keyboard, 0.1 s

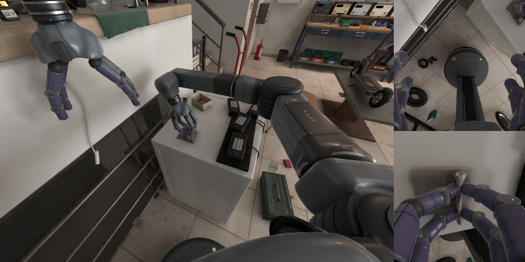R -41 534 538, 33 94 -11, 89 -35 -30, 0, tips 22 -8 176, 22 11 177, -22 9 177, -22 -10 175. L -261 219 329, 0 100 0, 94 0 34, 151, tips 22 88 176, 22 -88 176, -22 -88 176, -22 88 176. Head -20 45. Camera 1435, 0 71 71, 100 0 0

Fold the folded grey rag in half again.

R> a2 f3 w1 l1
